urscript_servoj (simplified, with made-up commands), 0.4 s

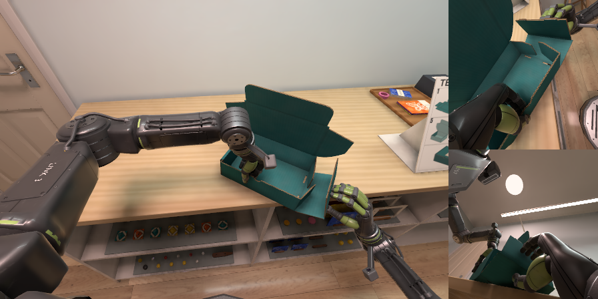R joints 19 35 -37 54 5 96 52, 434 -217 888, 34 93 12, -4 -11 99, 47, tips 15 18 124, 21 79 126, 4 80 126, -13 77 122, -28 79 109. L joints 77 25 -84 100 67 -74 33, 455 15 899, -19 18 -96, -71 65 26, 0, tips 15 -38 123, 20 -54 125, 4 -50 123, -12 -46 120, -28 -51 109. Torso joints 414. Base. Head 12 46. Camera 101 15 1384, 68 14 -72, 20 -98 0
right: servoj([0.3258, 0.6128, -0.6374, 0.9365, 0.0929, 1.6793, 0.9127])
right: rq_move(129)
right: set_thumb([0.015, 0.018, 0.124])
right: set_index([0.021, 0.079, 0.126])
right: set_middle([0.004, 0.080, 0.126])
right: set_ring([-0.013, 0.077, 0.122])
right: set_little([-0.028, 0.079, 0.109])
left: servoj([1.3502, 0.4400, -1.4744, 1.7513, 1.1642, -1.2880, 0.5808])
left: rq_move(255)
left: set_thumb([0.015, -0.038, 0.123])
left: set_index([0.020, -0.054, 0.125])
left: set_middle([0.004, -0.050, 0.123])
left: set_ring([-0.012, -0.046, 0.120])
left: set_little([-0.028, -0.051, 0.109])
set_torso([0.414])
set_base([0.000, 0.000, 0.0000])
set_head([0.2010, 0.8008])

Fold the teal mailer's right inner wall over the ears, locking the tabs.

right: servoj([0.3122, 0.6421, -0.6358, 1.0134, 0.0873, 1.6118, 0.9085])
right: rq_move(179)
right: set_thumb([0.015, 0.025, 0.124])
right: set_index([0.021, 0.075, 0.125])
right: set_middle([0.004, 0.077, 0.126])
right: set_ring([-0.013, 0.076, 0.122])
right: set_little([-0.028, 0.078, 0.109])
left: servoj([1.3467, 0.4330, -1.4780, 1.7401, 1.1770, -1.2891, 0.5677])
left: set_thumb([0.009, -0.065, 0.110])
left: set_index([0.020, -0.037, 0.117])
left: set_middle([0.004, -0.047, 0.122])
left: set_ring([-0.012, -0.045, 0.120])
set_base([0.000, 0.000, -0.0001])
set_head([0.1999, 0.8003])
